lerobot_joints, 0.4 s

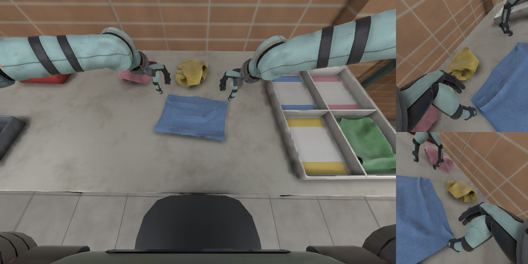R joints 121 62 -115 110 84 -36 76, 552 -106 73, -12 14 -98, 93 36 -6, 43, tips 12 11 104, 18 67 105, 4 68 105. L joints 97 65 -84 103 92 -55 64, 584 130 75, -12 -14 -98, -93 35 6, 44, tips 12 -11 105, 17 -67 105, 3 -67 105. Torso joints 158. Base. Head 0 49. Camera 192 0 449, 46 0 -89, 0 -100 0
{"right_j1.pos": 120.6, "right_j2.pos": 62.0, "right_j3.pos": -115.0, "right_j4.pos": 110.0, "right_j5.pos": 84.5, "right_j6.pos": -36.0, "right_j7.pos": 76.0, "right_grip.pos": 54, "right_thumb_x.pos": 12.5, "right_thumb_y.pos": 11.4, "right_thumb_z.pos": 104.4, "right_index_x.pos": 18.1, "right_index_y.pos": 67.2, "right_index_z.pos": 105.0, "right_middle_x.pos": 3.5, "right_middle_y.pos": 67.5, "right_middle_z.pos": 105.2, "left_j1.pos": 97.0, "left_j2.pos": 65.4, "left_j3.pos": -84.1, "left_j4.pos": 102.8, "left_j5.pos": 91.6, "left_j6.pos": -54.7, "left_j7.pos": 63.9, "left_grip.pos": 54, "left_thumb_x.pos": 12.3, "left_thumb_y.pos": -10.8, "left_thumb_z.pos": 104.7, "left_index_x.pos": 17.5, "left_index_y.pos": -67.2, "left_index_z.pos": 105.3, "left_middle_x.pos": 3.3, "left_middle_y.pos": -67.4, "left_middle_z.pos": 105.4, "t1.pos": 157.8, "forward.pos": 0.0, "left.pos": 0.0, "turn_left.pos": 0.0, "pan.pos": 0.0, "tilt.pos": 48.7}

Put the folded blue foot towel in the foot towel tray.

{"right_j1.pos": 120.0, "right_j2.pos": 62.6, "right_j3.pos": -113.2, "right_j4.pos": 114.8, "right_j5.pos": 81.9, "right_j6.pos": -32.6, "right_j7.pos": 66.1, "right_grip.pos": 59, "right_thumb_x.pos": 12.5, "right_thumb_y.pos": 9.7, "right_thumb_z.pos": 104.4, "right_index_x.pos": 18.1, "right_index_y.pos": 68.8, "right_index_z.pos": 105.0, "right_middle_x.pos": 3.6, "right_middle_y.pos": 68.5, "right_middle_z.pos": 105.2, "left_j1.pos": 94.3, "left_j2.pos": 62.9, "left_j3.pos": -80.4, "left_j4.pos": 99.3, "left_j5.pos": 99.7, "left_j6.pos": -51.2, "left_j7.pos": 39.0, "left_grip.pos": 58, "left_thumb_x.pos": 12.4, "left_thumb_y.pos": -10.5, "left_thumb_z.pos": 104.7, "left_index_x.pos": 17.5, "left_index_y.pos": -68.9, "left_index_z.pos": 105.3, "left_middle_x.pos": 3.3, "left_middle_y.pos": -68.4, "left_middle_z.pos": 105.4, "t1.pos": 157.7, "forward.pos": 0.1, "left.pos": 0.0, "turn_left.pos": 0.0, "pan.pos": 0.0, "tilt.pos": 48.7}
